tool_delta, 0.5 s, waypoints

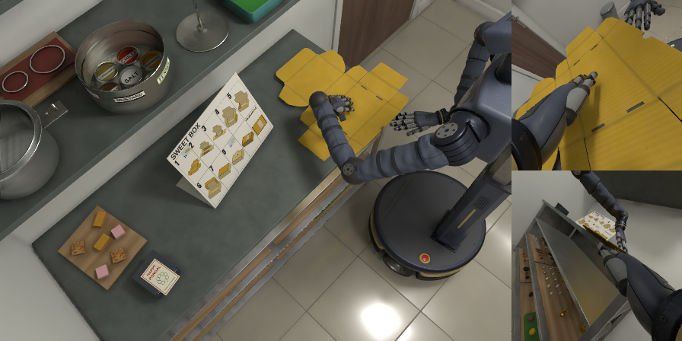R 485 1660 985, -64 76 -9, -76 -65 -10, 26, tips 55 104 75, 26 141 101, 5 149 107, -18 145 97, -39 120 88. L 187 1572 1021, -5 100 -6, -70 -8 -71, 29, tips 56 -104 75, 26 -141 99, 5 -154 102, -18 -145 97, -39 -120 88. Base. Camera 2392, -8 89 45, 100 9 0

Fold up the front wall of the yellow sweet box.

R500500500500500500501t500500500i501502497m500504495r500501501l499502497 L501500489499500499499t500500500i501498498m499503503r500499500l499498497 B500500500
